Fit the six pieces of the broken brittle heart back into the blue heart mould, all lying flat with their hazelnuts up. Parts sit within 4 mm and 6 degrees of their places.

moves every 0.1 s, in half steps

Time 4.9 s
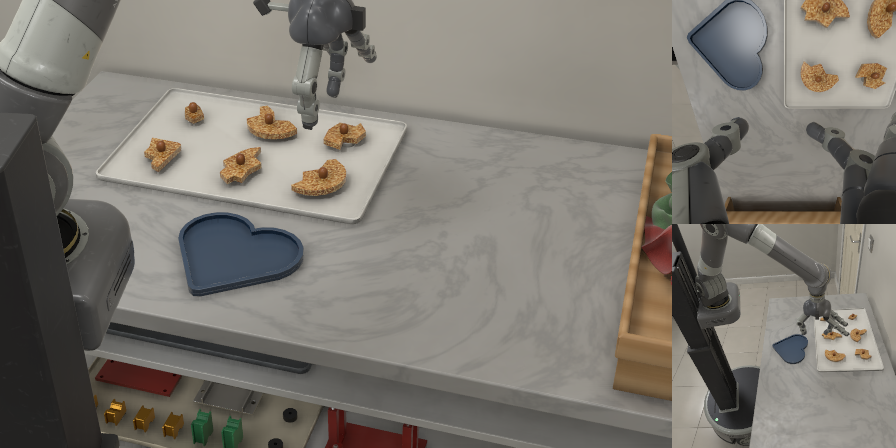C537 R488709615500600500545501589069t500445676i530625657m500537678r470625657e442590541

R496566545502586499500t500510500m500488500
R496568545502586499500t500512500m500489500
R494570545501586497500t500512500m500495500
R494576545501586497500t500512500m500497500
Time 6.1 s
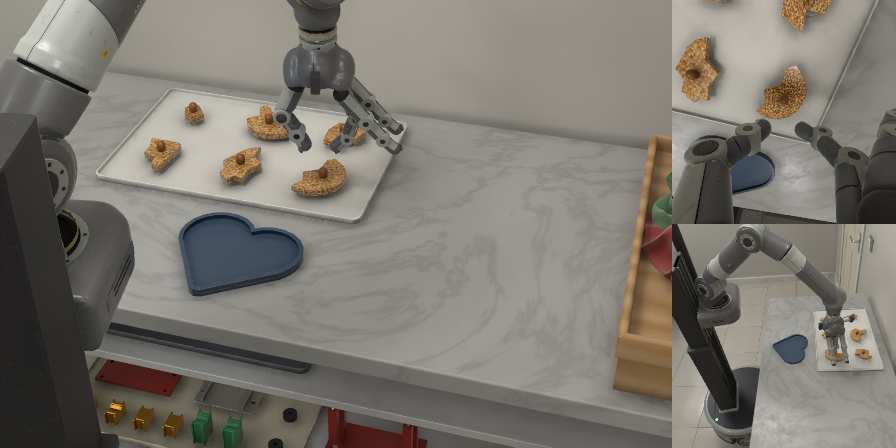C537 R486739633500600500599500490029t500472676i530621660m500524678r470621660e446607568

hold
R500502500i500502498r500502498
R500508504
R501520508
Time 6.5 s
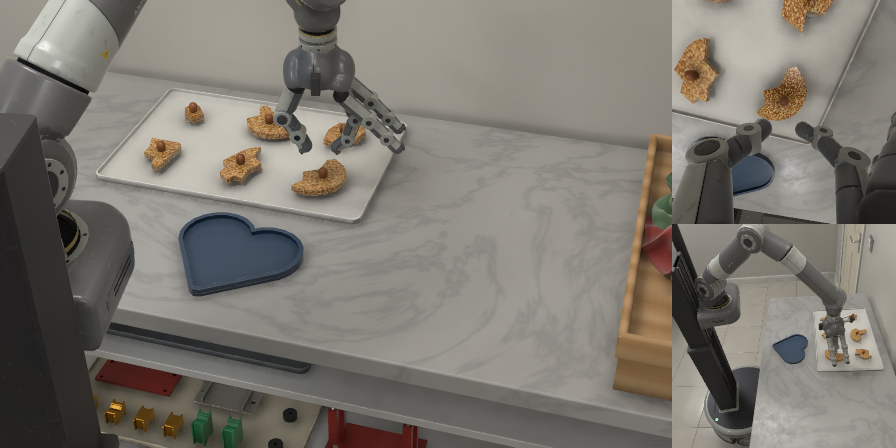C537 R486740633500600500600500490029t500472676i530624657m500525678r470624657e446608568

R503532514
R504542516501500502500
R504544516
R503540512
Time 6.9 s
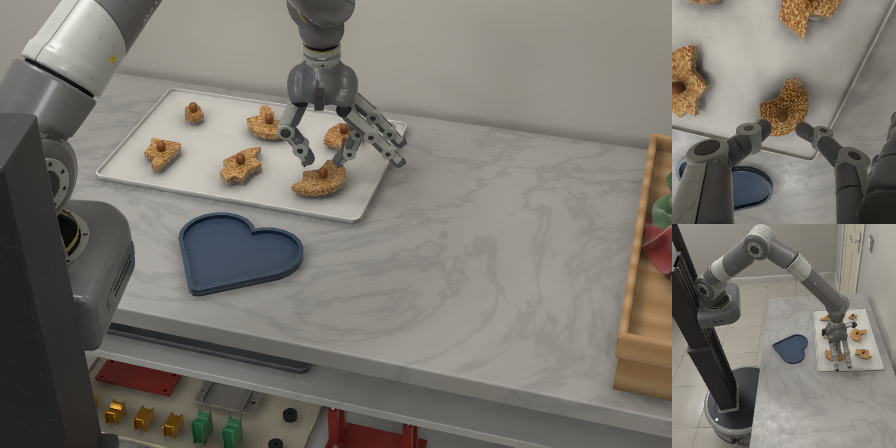C537 R487749636499600500600501490029t500472676i530624657m500525678r470624657e449614573

R501530508
R501522504
R500514500
R500506500
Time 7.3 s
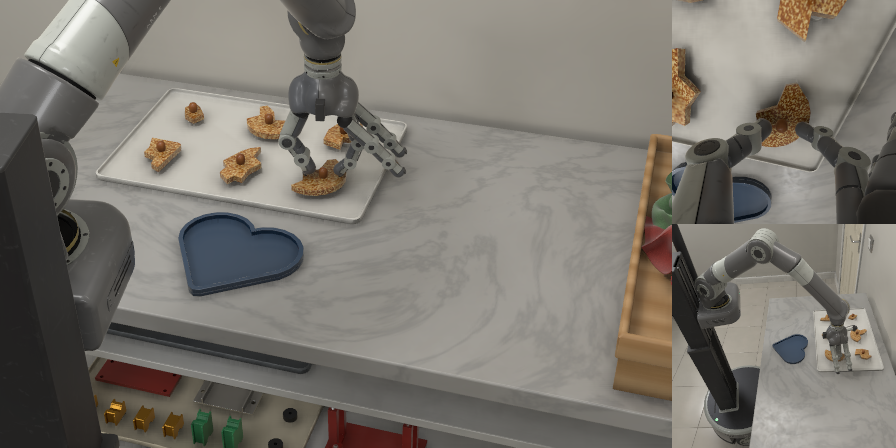C537 R488754637499600500600501490029t500472676i530624657m500525678r470624657e450618575

hold
hold
R500502500t500503500m500498500
R500504500t500505500m500495500
Rt500505500
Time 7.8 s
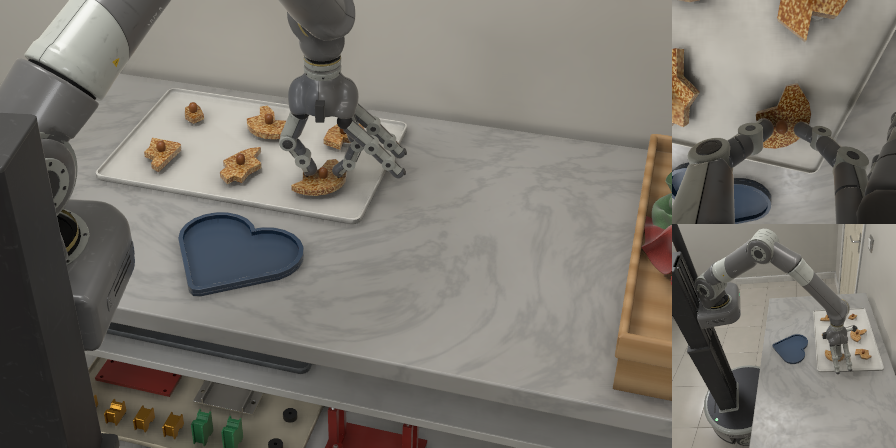C537 R488754637500600500600500490023t500475676i530624657m500522678r470624657e450618575

Rt500505500m500495500
Rt500505500m500495500
Rt500505500m500495500
Rt500505500m500495500
